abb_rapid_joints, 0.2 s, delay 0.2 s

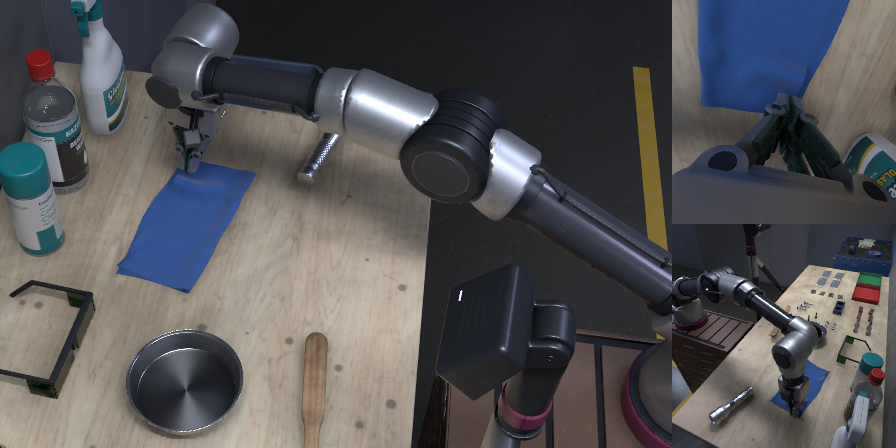R joints -74 62 40 -1 70 85, 555 671 29, 5 12 -99, 19 97 13, 2. Camera -488 391 1214, 62 3 -78, 12 -99 6
MoveAbsJ [-73.8,62.0,40.2,-1.0,70.3,85.1], vmax, fine, tool0;
g_MoveTo 1.6;

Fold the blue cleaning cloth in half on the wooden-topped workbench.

MoveAbsJ [-73.8,61.9,40.4,-1.0,70.3,85.2], vmax, fine, tool0;
g_MoveTo 33.8;
